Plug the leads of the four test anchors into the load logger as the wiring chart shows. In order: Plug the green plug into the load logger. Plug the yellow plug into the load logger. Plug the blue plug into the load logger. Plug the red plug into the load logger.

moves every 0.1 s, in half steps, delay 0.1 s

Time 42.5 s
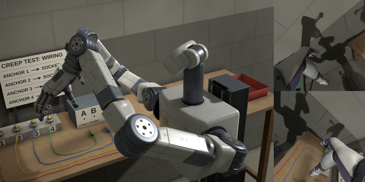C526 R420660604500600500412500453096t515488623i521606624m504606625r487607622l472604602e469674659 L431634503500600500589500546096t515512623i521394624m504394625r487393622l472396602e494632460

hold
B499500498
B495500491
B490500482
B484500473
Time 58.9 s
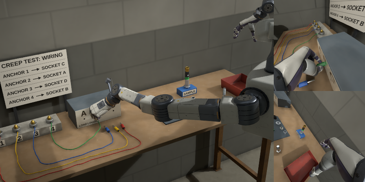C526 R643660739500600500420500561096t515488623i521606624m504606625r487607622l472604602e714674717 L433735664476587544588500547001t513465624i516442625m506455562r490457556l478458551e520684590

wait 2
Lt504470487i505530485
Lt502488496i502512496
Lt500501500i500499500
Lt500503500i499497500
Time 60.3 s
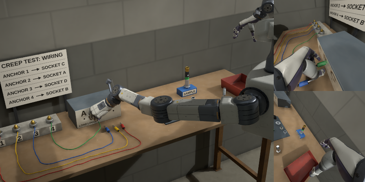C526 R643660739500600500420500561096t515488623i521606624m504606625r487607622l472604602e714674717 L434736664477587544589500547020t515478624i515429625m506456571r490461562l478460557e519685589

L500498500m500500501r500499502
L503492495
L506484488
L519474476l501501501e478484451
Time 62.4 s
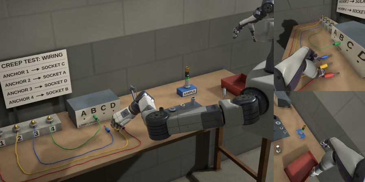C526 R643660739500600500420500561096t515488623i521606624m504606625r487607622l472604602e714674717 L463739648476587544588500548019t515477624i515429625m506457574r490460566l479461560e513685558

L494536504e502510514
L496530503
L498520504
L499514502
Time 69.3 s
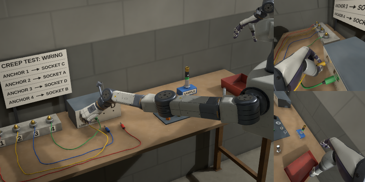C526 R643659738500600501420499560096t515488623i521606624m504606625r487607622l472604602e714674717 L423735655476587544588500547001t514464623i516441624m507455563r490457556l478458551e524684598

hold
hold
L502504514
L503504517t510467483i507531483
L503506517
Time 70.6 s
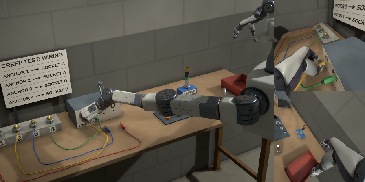C526 R643660738500600501420500561096t515488623i521606624m504606625r487607622l472604602e714674717 L423735656476587543588501547000t516463623i516441624m507455563r490457556l478458551e524684599

Lt498505500i500498499
Lt497507500i500497499
Lt499516501i500489500m500502503r500502504l501502502
Li500487500m500501506l500501503
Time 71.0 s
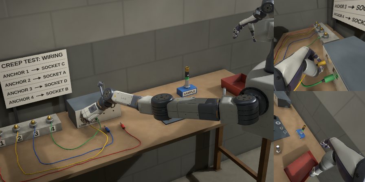C526 R643660739500600500420500561096t515488623i521606624m504606625r487607622l472604602e714674717 L424735656476587544588501547006t515466623i515435624m507455563r490457556l478458551e520683591

Lt500509501i500489500m500500506r500502507l500502506
Li500499501m500500506r500500504
Li500504501m499500506r500500504l500500503
Ll500500502
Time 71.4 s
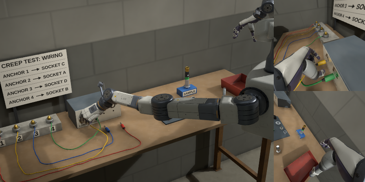C526 R642660739500600500420500561096t515488623i521606624m504606625r487607622l472604602e714674717 L424736655476587544588501547025t515479624i515423625m507456570r490459563l478461557e520683591

Lr500500502
L500500496m500500501
L502500492r500501501l501500501
L505500487r500501501
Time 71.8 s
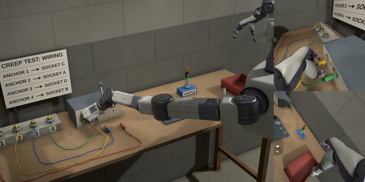C526 R643660739500600500420500561096t515488623i521606624m504606625r487607622l472604602e714674717 L424736655476587544588501547023t515479624i515427626m506456574r490459565l478461559e519683590

L509500482
L509500482
L506500488
L504500493
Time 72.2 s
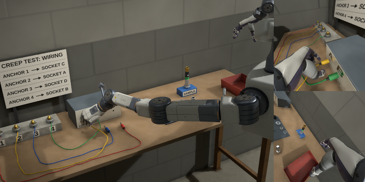C526 R642660739500600500420500561096t515488623i521606624m504606625r487607622l472604602e714674717 L425736652476587544588501547023t515480624i515427626m506456574r490460566l479461559e517683583

L501500498
hold
hold
hold
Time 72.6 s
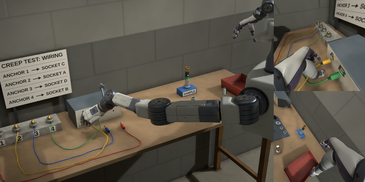C526 R643660739500600500420500561096t515488623i521606624m504606625r487607622l472604602e714674717 L426736651476587544588501547023t515480624i515427626m506456574r490460566l479461559e516683581

L496500507
L493502514
L492504516
L494502512
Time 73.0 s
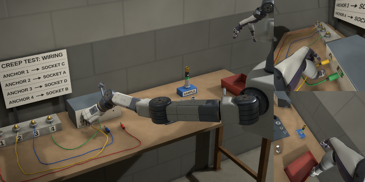C526 R642660739500600500420500561096t515488623i521606624m504606625r487607622l472604602e714674717 L425736653477587544588500547023t515480624i515427626m506456574r490460566l479461559e517683584

L496500507
hold
hold
L500500500
Lt500496500i499505500
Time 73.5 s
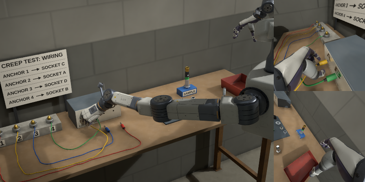C526 R642660739500600500420500561096t515488623i521606624m504606625r487607622l472604602e714674717 L424736654476587544588500547023t515480624i515427626m506456574r490460566l479461559e519684588

hold
Lt500496500i500506500
Lt500496500i500506500
Li500506500
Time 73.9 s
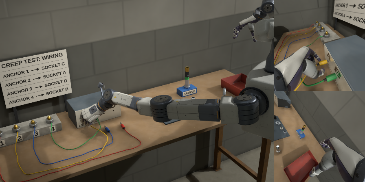C526 R643660739500600500420500561096t515488623i521606624m504606625r487607622l472604602e714674717 L424736654476587544588501547016t515475624i515432626m506456574r490460566l479461559e519684588

Lt500496500i500506500
Lt500496500i500502499
Lt500496500i500501499
Lt500496500
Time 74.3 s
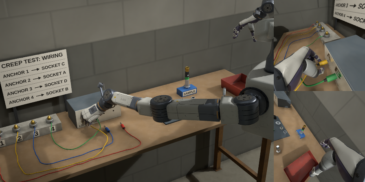C526 R642660739500600500420500561096t515488623i521606624m504606625r487607622l472604602e714674717 L424736654476587544588501547010t515471624i515436626m506456574r490460566l479461559e519684588

Lt500496500
Lt500496500
Lt500496500
Lt500496500
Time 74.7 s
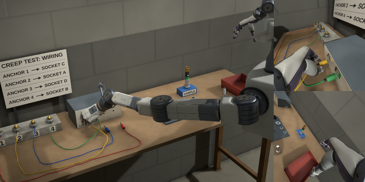C526 R642660739500600500420500561096t515488623i521606624m504606625r487607622l472604602e714674717 L424736654476587544588501547005t515466624i515436625m506456574r490460566l479461559e519684588

Lt500496500
Lt500500499
Lt501487495i502515495m500500498r500500499l500500499
Lt503474488i505528488m500500497r500500497l500500497
Lt504466482i507535482m500500497
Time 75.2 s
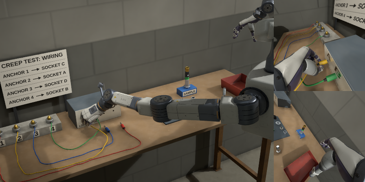C526 R642660739500600500420500561096t515488623i521606624m504606625r487607622l472604602e714674717 L424736654476587544588501547001t515463624i515437625m506456573r490460565l479461559e519684588

Lt504467483m500500497r500500497l501500497
Lm500500497r500500497l501499498
Lm500500497r500500497l501499498
Lm500500497r500500497l500500498
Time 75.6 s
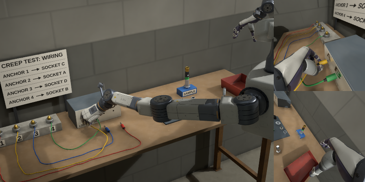C526 R642660739500600500420500561096t515488623i521606624m504606625r487607622l472604602e714674717 L424736654476587544588501547000t515462623i516438625m506456570r490460561l479460555e519684588

L500496500
Lm500500497r500499497l500500498
hold
Lm500500497l500499498
hold
Lt505468483m500499498r499499499l500499499
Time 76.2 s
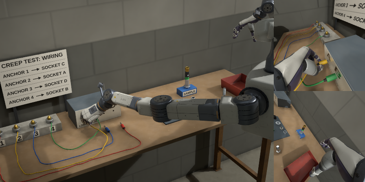C526 R642660739500600500420500561096t515488623i521606624m504606625r487607622l472604602e714674717 L424736654476587544588500547000t515462623i516438625m506456564r491459557l479459552e519684588

hold
hold
Lr500498499
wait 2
L503496504
L502494505
L499494511
L496494516
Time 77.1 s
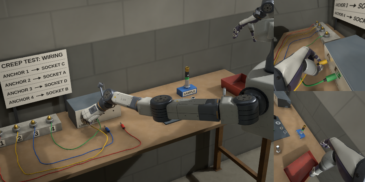C526 R642660739500600500420500561096t515488623i521606624m504606625r487607622l472604602e714674717 L424736654476587543588500547000t515462623i515438625m506455563r490457556l478459551e519684589

L494494520
L495494522
L495494522e540494572
L499496520e533496555
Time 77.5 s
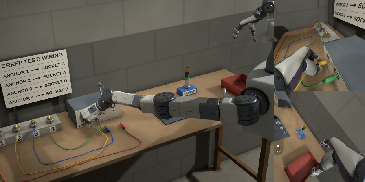C526 R643659738500600501420500560096t515488623i521606624m504606625r487607622l472604602e714674717 L423736655477587543588500548000t511462623i515438625m506455563r490457556l478459551e523684597

hold
hold
hold
hold
